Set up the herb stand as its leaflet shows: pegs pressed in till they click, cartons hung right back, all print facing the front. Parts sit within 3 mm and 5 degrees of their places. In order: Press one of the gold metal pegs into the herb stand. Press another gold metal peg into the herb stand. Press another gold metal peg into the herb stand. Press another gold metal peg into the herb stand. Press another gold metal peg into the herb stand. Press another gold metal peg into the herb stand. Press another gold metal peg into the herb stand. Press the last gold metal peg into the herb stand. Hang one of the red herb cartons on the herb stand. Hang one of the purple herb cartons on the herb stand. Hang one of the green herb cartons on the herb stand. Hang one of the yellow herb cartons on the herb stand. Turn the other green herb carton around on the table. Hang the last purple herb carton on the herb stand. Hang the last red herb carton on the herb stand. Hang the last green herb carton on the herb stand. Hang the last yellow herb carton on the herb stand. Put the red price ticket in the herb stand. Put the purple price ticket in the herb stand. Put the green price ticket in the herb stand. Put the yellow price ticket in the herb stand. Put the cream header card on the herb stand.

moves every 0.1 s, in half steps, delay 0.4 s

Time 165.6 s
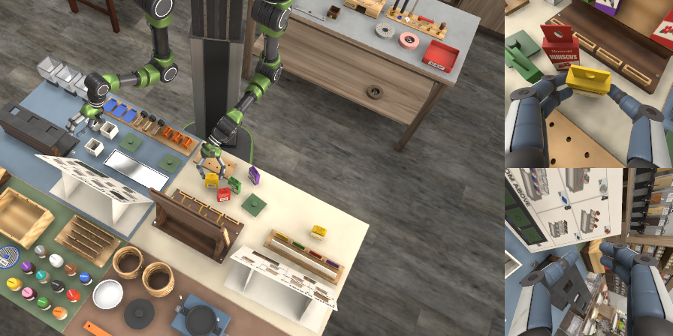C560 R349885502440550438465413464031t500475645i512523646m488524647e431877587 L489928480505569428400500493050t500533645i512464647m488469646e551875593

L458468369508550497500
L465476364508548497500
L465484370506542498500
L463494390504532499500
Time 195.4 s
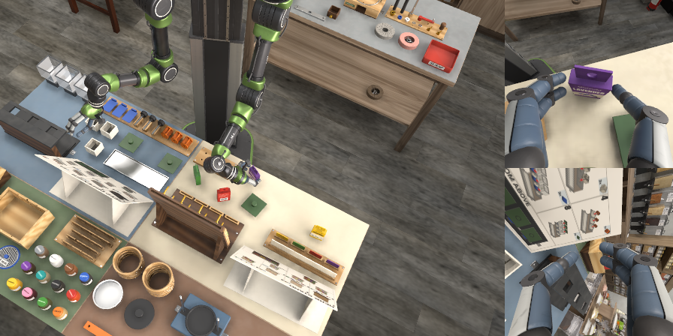C560 R349885502440550438465413464031t500475645i512523646m488524647e432877587 L535931485556570545563500422065t500542646i512460647m488460646e528871550

L503496501t500490498i500509499m500505499
L503476501t500489498i500512498m500507499
L503454501498498501500t500489498
L502440499494490506500
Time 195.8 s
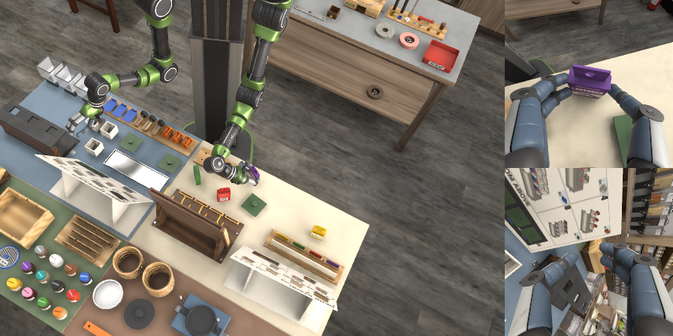C560 R349885502440550438465413464031t500475645i512523646m488524647e432877587 L535931485556569545563500422052t500535646i512464647m488468646e528871550

L502440495488482515500i500512498
L504448488483474523500
L503458480480468528500
L503468473478466529500
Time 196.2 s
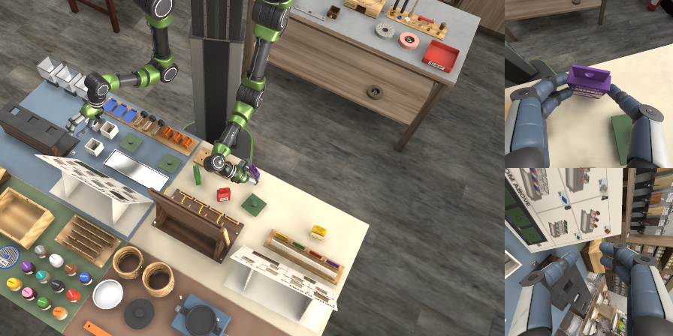C560 R349885502440550438465413464031t500475645i512523646m488524647e432877587 L535928485555570545563500423050t500534645i512465647m488469646e528871550

L501474466476464530500
L499478462476462530500
L496482459476462530500
L495486457478460529500
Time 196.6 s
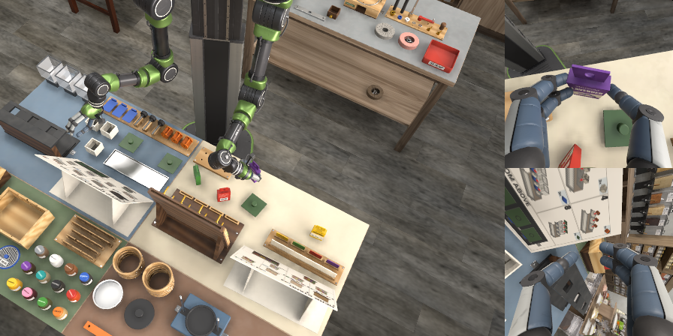C560 R349885502440550438465413464031t500475645i512523646m488524647e432877587 L535920483540580545573501432050t500534645i512465647m488469646e530872551

L495490455478460529500
L496492453478460529500
L494496453480460528500
L492498454482458528500
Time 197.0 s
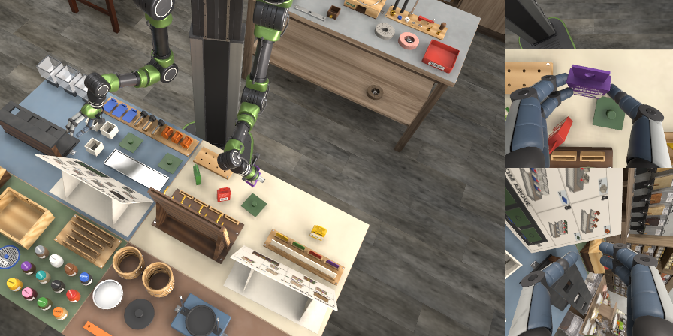C560 R349885502440550438465413464031t500475645i512523646m488524647e432877587 L534917477518590540585506448050t500534645i512465647m488469646e532871547

L490498455482458528500
L488500455484456527500
L487502458484456527500
L486502460486456526500
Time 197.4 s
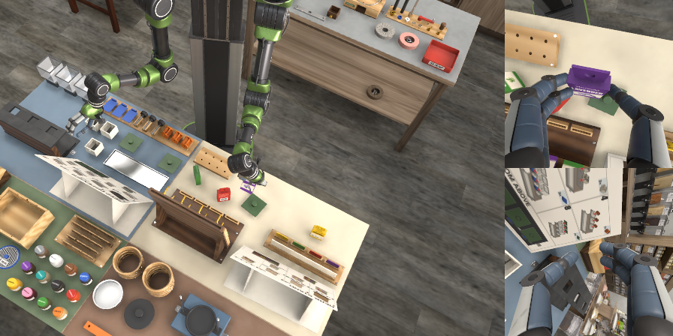C560 R349885502440550438465413464031t500475645i512523646m488524647e432877587 L532916469496595530593515466050t500534645i512465647m488469646e535869543

L485504463488456526500
L482504466488456527500
L480504469490454527500
L479504471492454526500
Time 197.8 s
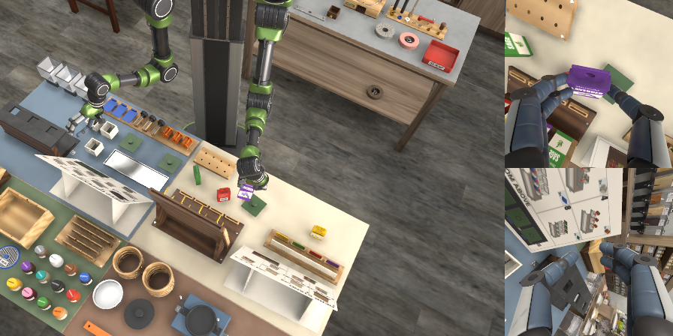C560 R349885502440550438465413464031t500475645i512523646m488524647e432877587 L530917461476595518596527487050t500534645i512465647m488469646e537868539

L478504474494454525500
L475502477496454525500
L476500479498456524500
L483498487498466518500
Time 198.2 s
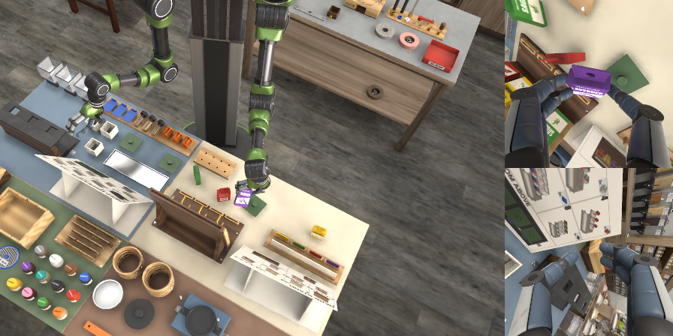C560 R349885502440550438465413464031t500475645i512523646m488524647e432877587 L527918455460591505591540508050t500534645i512465647m488469646e539867537

hold
L496498499
hold
L499500503501500502500
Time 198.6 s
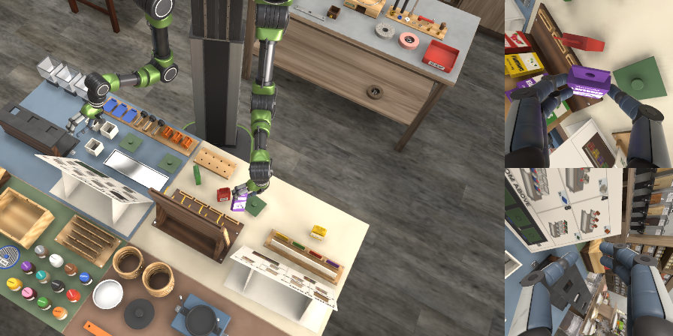C560 R349885502440550438465413464031t500475645i512523646m488524647e432877587 L523918451449585491581552529050t500534645i512465647m488469646e540867537

hold
L501498502
hold
hold
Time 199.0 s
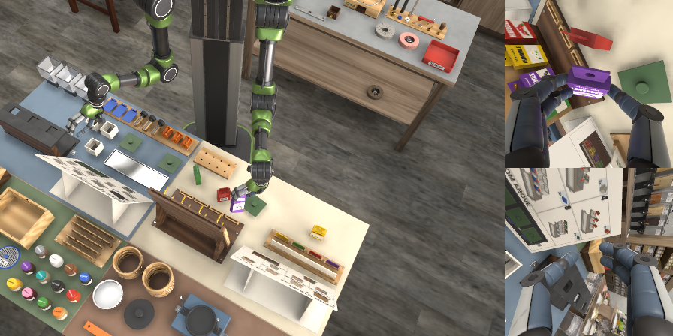C560 R349885502440550438465413464031t500475645i512523646m488524647e432877587 L522918450447584487577554533050t500534645i512465647m488469646e541867538

L490498497500486506500
L480498492501472515500
L471496489501460521500
L468494488502454525500
L469490490504452524500
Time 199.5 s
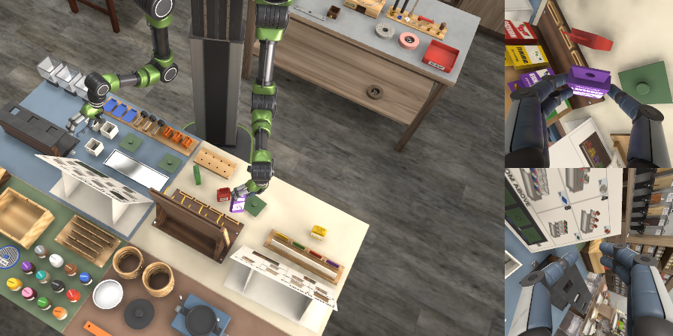C560 R349885502440550438465413464031t500475645i512523646m488524647e432877587 L522918450446583488577554533050t500534645i512465647m488469646e541867537

L469488490506452523500
L469484492509454525500
L469482492509454525500
L469478492511454524500
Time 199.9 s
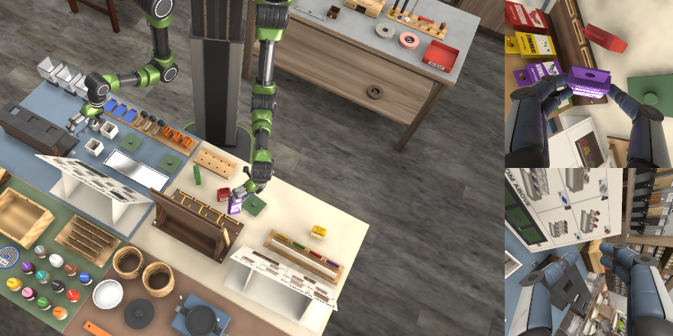C560 R349885502440550438465413464031t500475645i512523646m488524647e432877587 L518918448442579478565561546050t500534645i512465647m488469646e541867538

L469476492512452521500
L469472492512452521500
L470470494514454521500
L472468493514454523500
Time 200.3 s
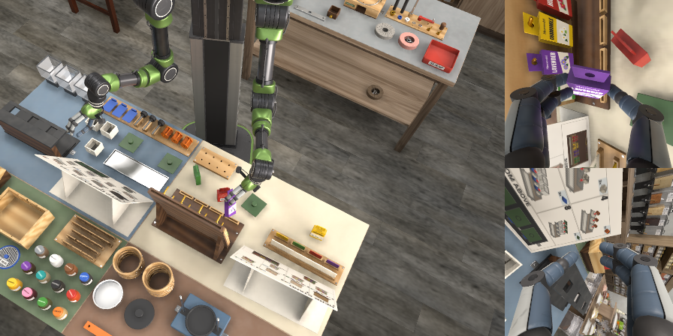C560 R349885502440550438465413464031t500475645i512523646m488524647e432877587 L513915446440572466542565563050t500534645i512465647m488469646e541868540

L472464493516454522500
L474462492518454521500
L472458493517454519500
L475456494519454519500
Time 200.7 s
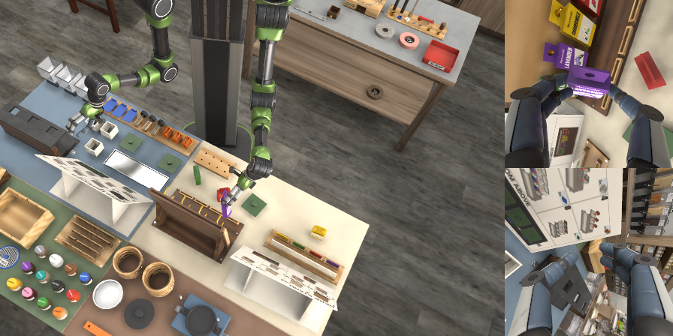C560 R349885502440550438465413464031t500475645i512523646m488524647e432877587 L508912444442568454517565575050t500534645i512465647m488469646e541869542

L473456495519456519500
L475454494520456521500
L474454492520456521500
L476452492522456520500
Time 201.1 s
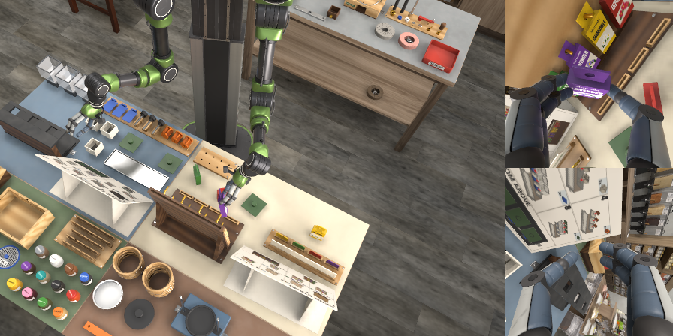C560 R349885502440550438465413464031t500475645i512523646m488524647e432877587 L503906442447566446490558581050t500534645i512465647m488469646e540870543

L475452490522456520500
L477454489522456520500
L477456489522456520500
L476458487522456520500
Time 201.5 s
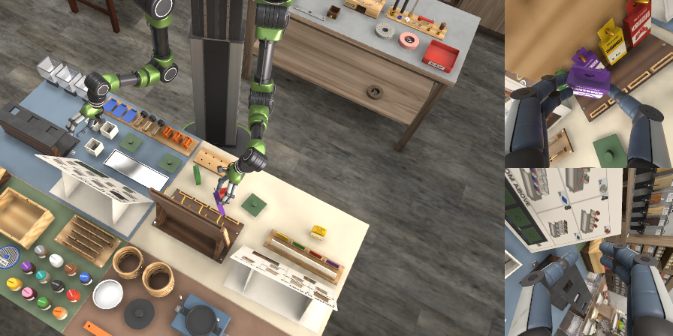C560 R349885502440550438465413464031t500475645i512523646m488524647e432877587 L499899440455567441464547581050t500534645i512465647m488469646e539870544

L476460487523456522500
L476464485521456522500
L477468483521456522500
L478476480519456523500
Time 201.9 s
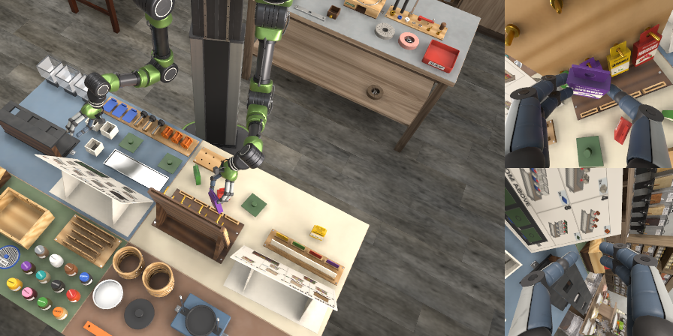C560 R349885502440550438465413464031t500475645i512523646m488524647e432877587 L496892438462570439441532574050t500534645i512465647m488469646e537869542

L477482476518458521500
L476492468513464519500
L476500462509474514500
L480504467
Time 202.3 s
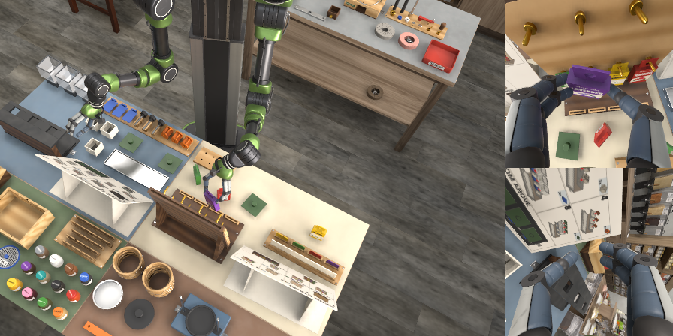C560 R349885502440550438465413464031t500475645i512523646m488524647e432877587 L492886436469573439421516560050t500534645i512465647m488469646e536868541

L486502479
L495500491
hold
hold
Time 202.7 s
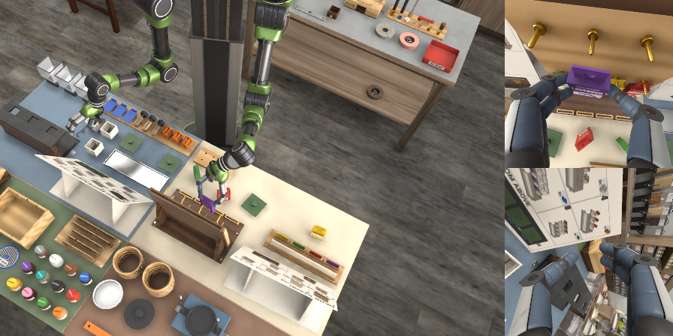C560 R349885502440550438465413464031t500475645i512523646m488524647e432877587 L488885431473575440410502543050t500534645i512465647m488469646e534867538

hold
L501498502500498500500
hold
L501498502
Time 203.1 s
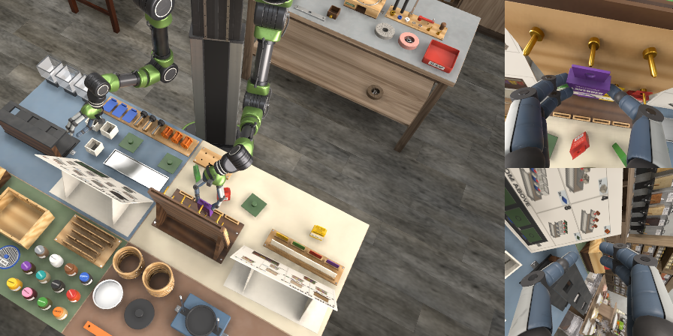C560 R349885502440550438465413464031t500475645i512523646m488524647e432877587 L486885428474575440409501541050t500534645i512465647m488469646e533866536

hold
L503498501501498497500
L501498497503496497500
L497498492502494495500
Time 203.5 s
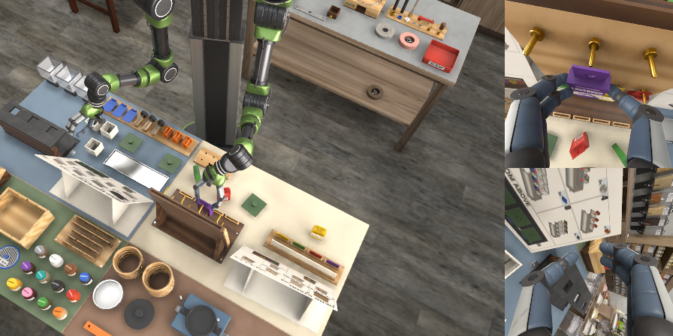C560 R349885502440550438465413464031t500475645i512523646m488524647e432877587 L486885427474575439408501540050t500534645i512465647m488469646e533866536

L493500486
L488502479
L485502476
L487504481t500495499i500506499m500504499
Lt500499500i500501500m500501500
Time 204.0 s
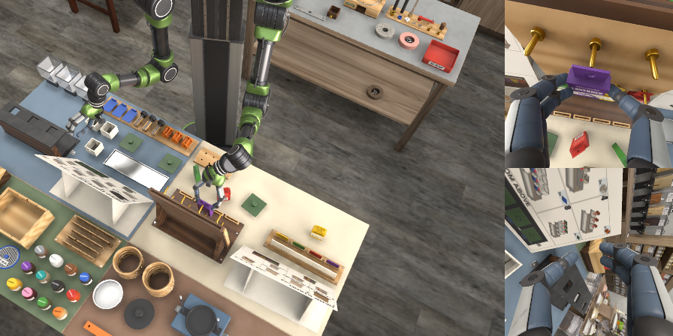C560 R349885502440550438465413464031t500475645i512523646m488524647e432877587 L486885427476576440408502538050t500534645i512465647m488469646e533865536

L499500496t500502500i500498500m500498500
Lt500503500i500497500m500497500
Lt500504500i500496500m500495500
hold
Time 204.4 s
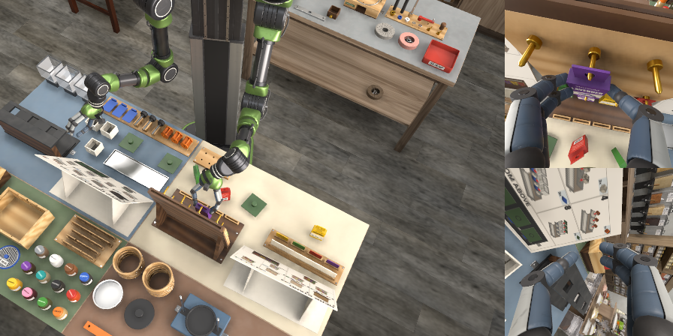C560 R349885502440550438465413464031t500475645i512523646m488524647e432877587 L484886423478577440407503537050t500534645i512465647m488469646e531863532

Li500499500m500495500
Li500501500
L507496513
L518492532
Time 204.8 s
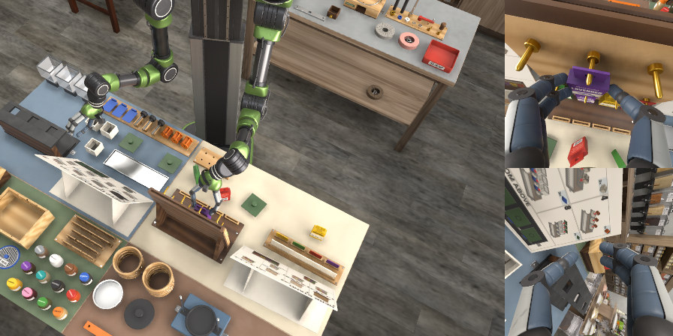C560 R349885502440550438465413464031t500475645i512523646m488524647e432877587 L484886422478577440407503537056t500537645i512461647m488467646e531863532

L522490539500498500500t500495500i500505500m500505500
L517490530500496500500
Lt500495500i500505500
L502496506500496500500t500496500i500505500m500504500
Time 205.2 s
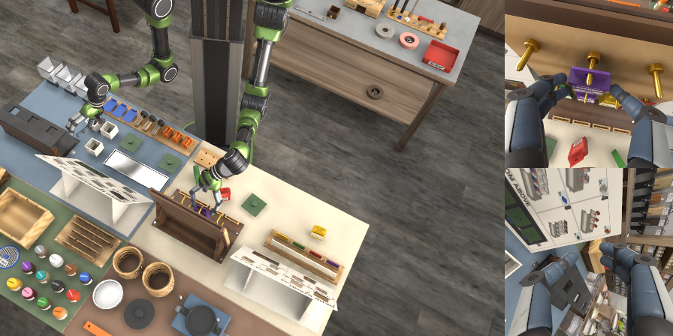C560 R349885502440550438465414464031t500475645i512523646m488524647e432877587 L484886423478577440407503537060t500539645i512461647m488462646e531863532

Lt500498500i500502500m500501500
Lt500494499i500504499m500504499
Lt500495500i500505500m500505500
Li500505500
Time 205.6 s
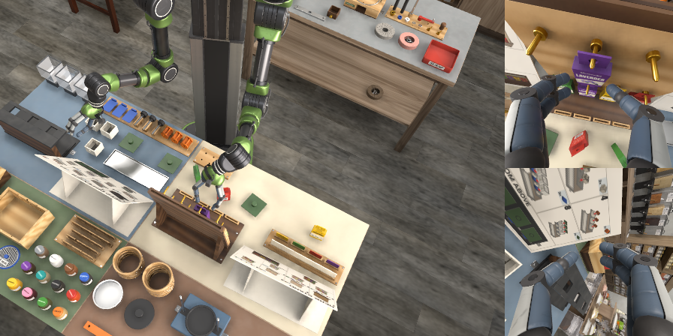C560 R349885502440550438465413464031t500475645i512523646m488524647e432877587 L486885427479577439407502536052t500534645i512465647m488466646e532866536

Lt500496501i500504501m500504501
L503498501i500505500m500504500
Lt500497499i500503499m500502499
Lt500499500i500503500m500502500
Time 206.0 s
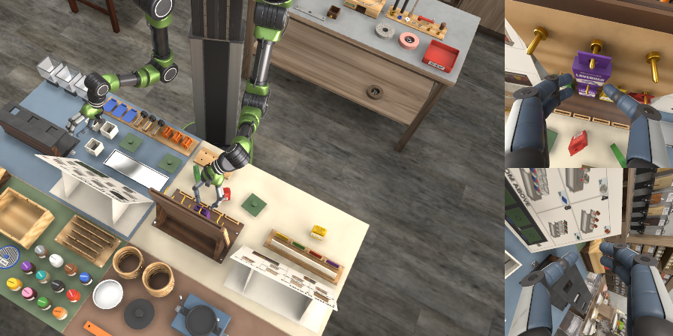C560 R349885502440550438465414464031t500475645i512523646m488524647e432877587 L486885427480577439406503535042t500529645i512469646m488470646e532866536

L499498498
L497500491
L492502484m500501500
L491502480
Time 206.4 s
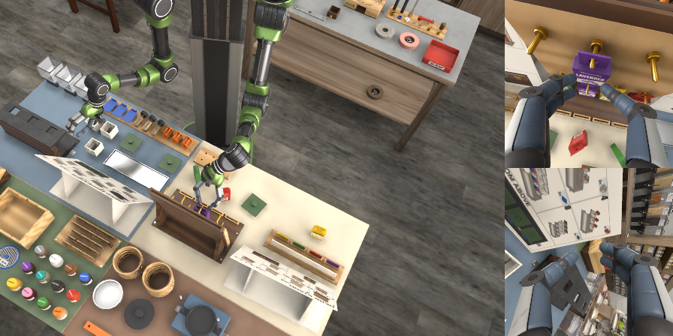C560 R349885502440550438465413464031t500475645i512523646m488524647e432877587 L486885427480577439406503535033t500525645i512475646m488475646e532866536

L491502482
L495502485
hold
hold
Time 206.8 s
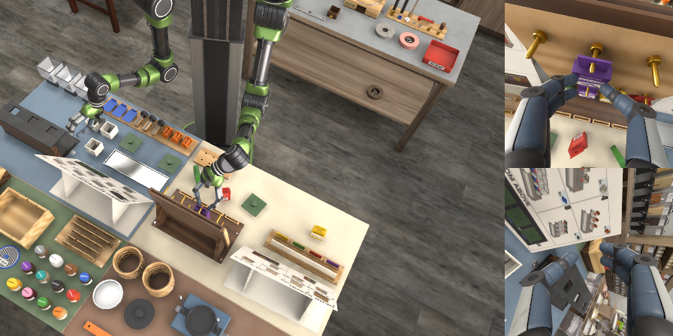C560 R349885502440550438465413464031t500475645i512523646m488524647e432877587 L486885425479577439406503535032t500525646i512476647m488476647e532865535

hold
hold
L504498505
L506498511
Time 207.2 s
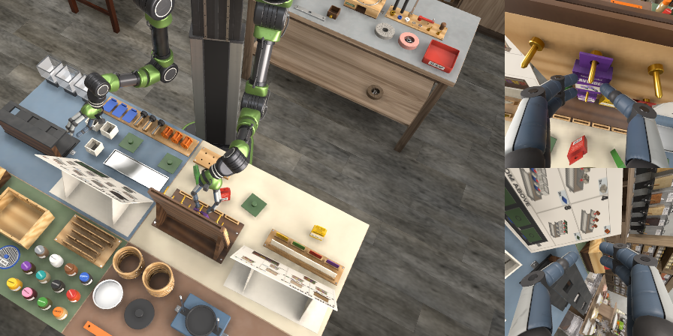C560 R349885502440550438465413464031t500475645i512523646m488524647e432877587 L484886423479577439406503535032t500525646i512476647m488476646e531864533

L507498513493502505500
L506500511487504507500
L505498507486504507500
L501500504
L499500498
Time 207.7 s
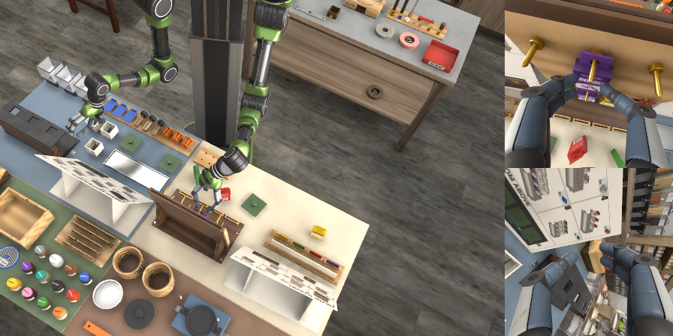C560 R349885502440550438465413464031t500475645i512523646m488524647e432877587 L485886423479577439406503535032t500525646i512476647m488476646e531864533

L495500493
L494502489
L494500489
L495500493
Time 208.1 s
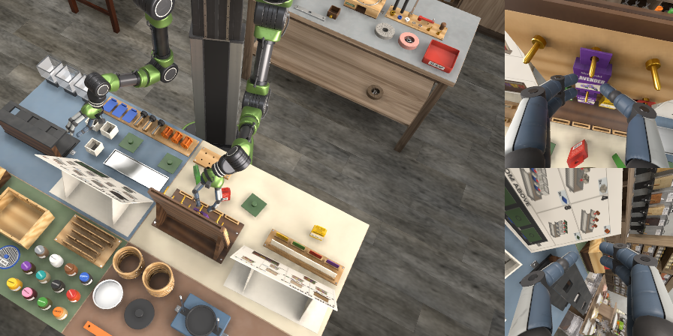C560 R349885502440550438465413464031t500475645i512523646m488524647e432877587 L485886424476572435407502536032t500525646i512476647m488476646e533866536

hold
hold
hold
L501498502
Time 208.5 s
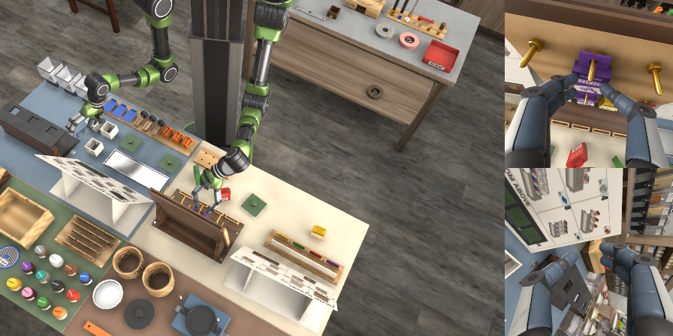C560 R349885502440550438465413464031t500475645i512523646m488524647e432877587 L484886423476572435407502537032t500525645i512476647m488476646e532865535

L506496511
L510494518
L512494523
L511494519
L509496514
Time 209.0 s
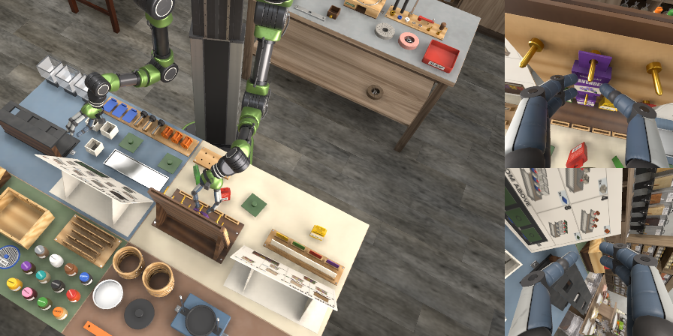C560 R349885502440550438465413464031t500475645i512523646m488524647e432877587 L484886423476572435407502537032t500525645i512476647m488476646e532865535

hold
L503498503
hold
hold
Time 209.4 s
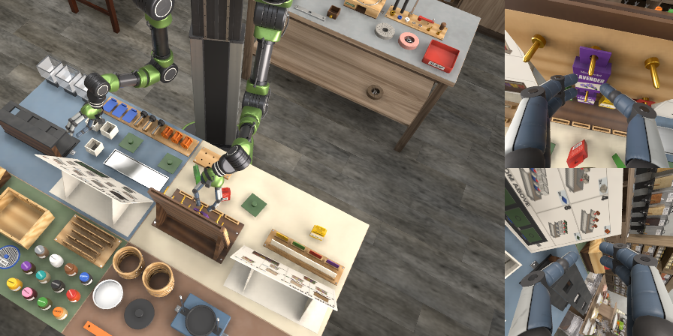C560 R349885502440550438465414464031t500475645i512523646m488524647e432877587 L485885425476572435407502537032t500525646i512476647m488476646e533866537

hold
hold
hold
L514494527t500504500i500496500m500496500
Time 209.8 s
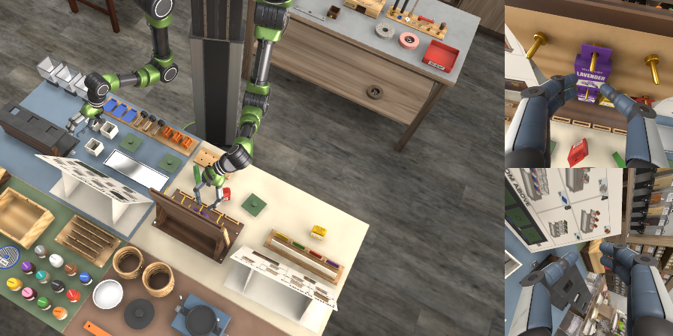C560 R349885502440550438465413464031t500475645i512523646m488524647e432877587 L486885426476572435407502537032t500525646i512476647m488476646e533867538

L526492555500498500500t500512500i500488500m500488500
L534506585500486500500t500516500i500484500m500484500
L533524607497472499500
L527552618497460499500
L520570622496454499500t500503500
L518584623498452501500i500498500
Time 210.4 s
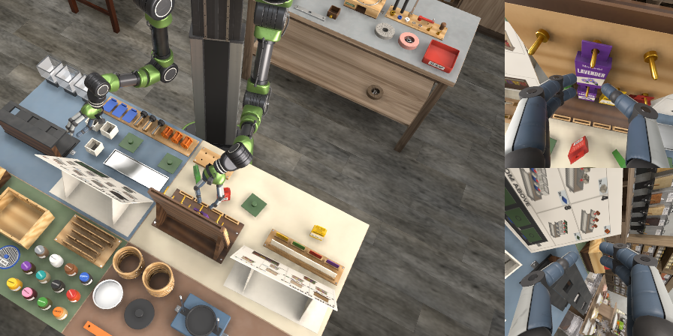C560 R349885502440550438465414464031t500475645i512523646m488524647e432877587 L487885429476572435407502536040t500529646i512472647m488472647e534868540

L518588623498452501500
L520588622498454501500
L522588622496456501500
L526588616495456504500
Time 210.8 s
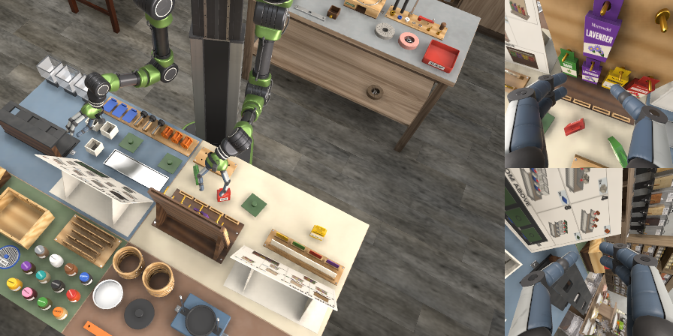C560 R349885502440550438465413464031t500475645i512523646m488524647e432877587 L492891446488571431402503519064t500541646i512460647m488460647e537875561

L527586601495460504500
L525578559495466504500
L520566514497476503500
L513544489
